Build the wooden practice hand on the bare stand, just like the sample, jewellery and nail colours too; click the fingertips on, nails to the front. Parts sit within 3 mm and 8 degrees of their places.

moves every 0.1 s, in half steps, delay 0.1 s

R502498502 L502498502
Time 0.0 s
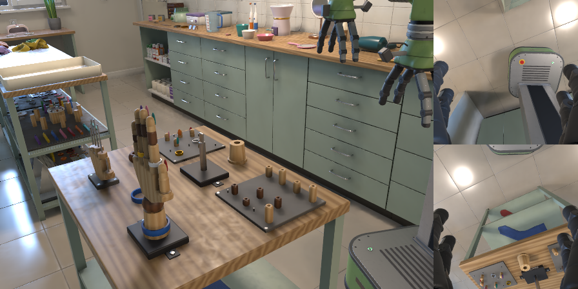C525 R585558527500600500519500402126t518426647i518574647m482574647r482426647e647517568 L602573445500600500482500598126t518574647i518426647m482426647r482574647e671529475

hold
Re500498500 Le498512498
hold
hold
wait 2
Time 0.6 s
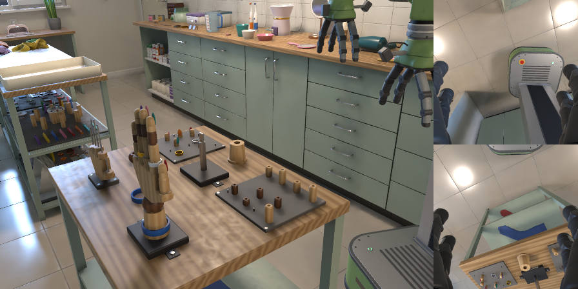C525 R585558527500600500519500402126t518426647i518574647m482574647r482426647e647517568 L602573445500600500482500598126t518574647i518426647m482426647r482574647e671530475

hold
B501498503
B505494510
B510488520
B515481530
L495500505 B520475540
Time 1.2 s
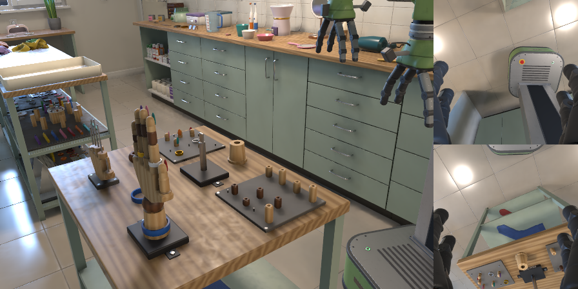C525 R583558526500600500522501402126t518426647i518574647m482574647r482426647e643517569 L603573444500600500479500598126t518574647i518426647m482426647r482574647e670530476

B525471548
B529467556
B532463563
B535460569
B537458572
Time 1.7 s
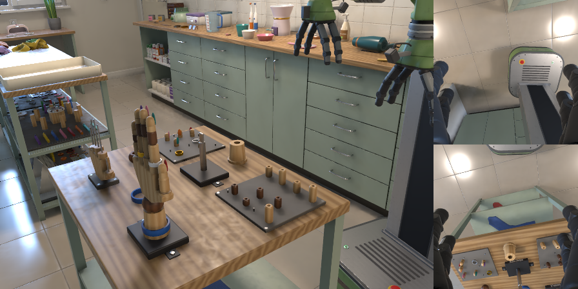C525 R567558520500600500540500408126t518426647i518574647m482574647r482426647e618517574 L602573444500600500460500592126t518574647i518426647m482426647r482574647e662530488

B539455576
B540454578
B541454579
B541455578
B540456576
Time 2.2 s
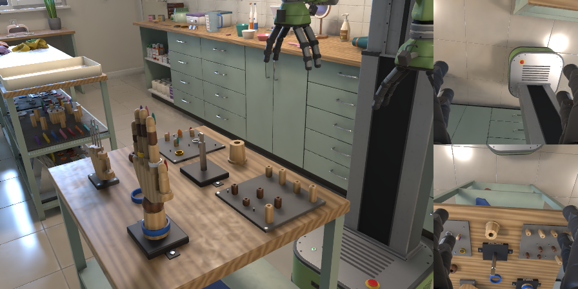C525 R546558506500600500565500424126t518426647i518574647m482574647r482426647e580517571 L603573443500600500435500576126t518574647i518426647m482426647r482574647e647530502

B538457573
R504500497 B535460568
B532463563
B528467555
B524472548
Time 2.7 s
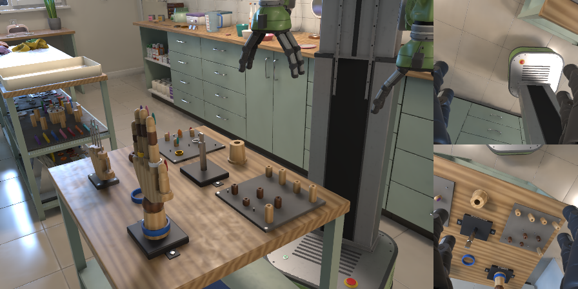C525 R531558486500600500583500444126t518426647i518574647m482574647r482426647e547517559 L602573441500600500417500556126t518574647i518426647m482426647r482574647e630530510

B519477539
B514482530
B510488520
B505494510
hold
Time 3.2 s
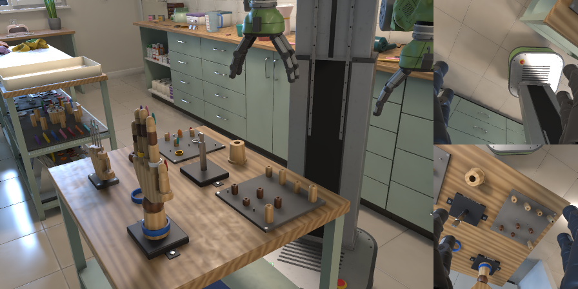C525 R526558475500600500590500456126t518426647i518574647m482574647r482426647e531517549 L603573440500600500410500544126t518574647i518426647m482426647r482574647e621530513

hold
hold
hold
hold
hold
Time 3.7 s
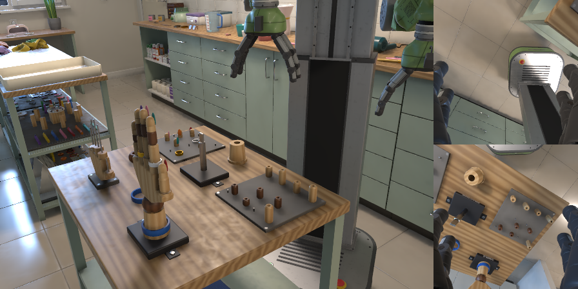C525 R527558475500600500590500457126t518426647i518574647m482574647r482426647e531517549 L604573440500600500410500544126t518574647i518426647m482426647r482574647e620530513

R498504502 L498504502
R501516504e500518500 L500516502e500518500
R503532504e500534500 L503532504e500534500
R502546502e500544500 L503546504e500544502
R500550502e500548500 L500550502e500546500
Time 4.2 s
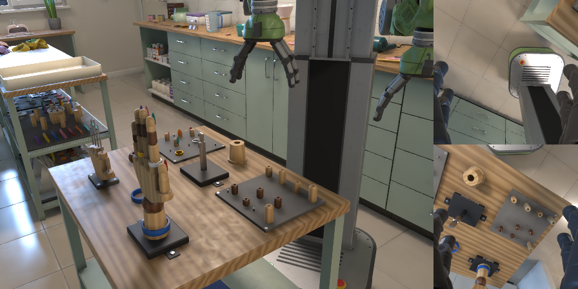C525 R527562475500600500590500457126t518426647i518574647m482574647r482426647e531521549 L603578440500600500410500544126t518574647i518426647m482426647r482574647e620534513

R498548502e500548500 L500548502e500546500
R500544502e500546500 L500544502e500544500
R500540502e500542500 L500540502e500544500
R500530502e500534498 L500530502e500538498
R500514502e500520498 L500514502e500522498
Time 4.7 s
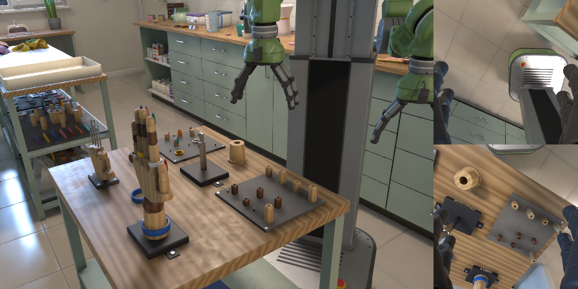C525 R527575475500600500590500457126t518426647i518574647m482574647r482426647e531534549 L604591440500600500410500544126t518574647i518426647m482426647r482574647e620547513

hold
hold
hold
hold
R474496502t500504500i500496500m500496500r500504500 L476500512500508500500t500495500i500505500m500505500r500495500
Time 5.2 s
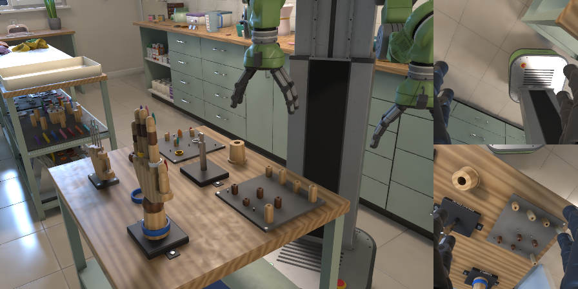C525 R527577475500600500590500457126t518426647i518574647m482574647r482426647e531536549 L604593440500600500410500544126t518574647i518426647m482426647r482574647e620550513

R443492501t500510500i500490500m500490500r500510500e493502491 L447500524500516500500t500490500i500510500m500510500r500490500
R413486499t500512500i500489500m500489500r500511500e487504482 L419498537500524500500t500488500i500512500m500512500r500488500
R389482499t500510500i500489500m500489500r500511500 L396498546500532500500t500490500i500511500m500511500r500489500
R379482501t500507500i500489500m500489500r500511500 L384500550500534500500t500493500i500511500m500511500r500489500
R376482499t500505500i500489500m500489500r500511500e466488465 L385502552500534502500t500495500i500511500m500511500r500489500
